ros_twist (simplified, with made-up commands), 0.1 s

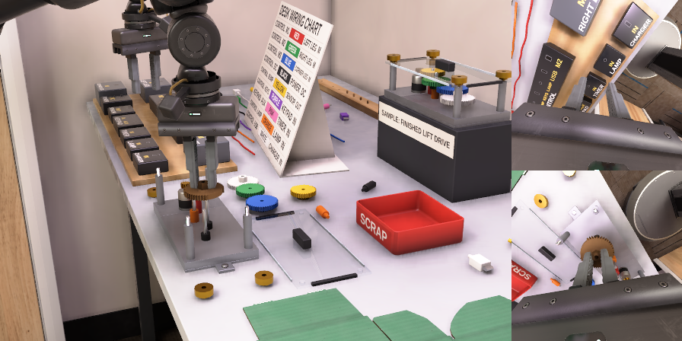R 443 -283 913, 0 0 -100, -92 40 0, 15. L 434 192 953, 0 0 -100, -94 -33 0, 35. Base. Camera 251 -1207 1272, 27 90 -35, 95 -30 -3

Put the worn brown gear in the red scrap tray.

right_twist: {linear: {x: 0.148, y: -0.023, z: 0.018}, angular: {x: -0.03, y: -0.09, z: 0.00}}
right_gripper: {position: 0.010}
left_twist: {linear: {x: 0.000, y: 0.000, z: 0.000}, angular: {x: 0.00, y: 0.00, z: 0.00}}
left_gripper: {position: 0.035}
cmd_vel: {linear: {x: 0.000, y: 0.000}, angular: {z: 0.00}}
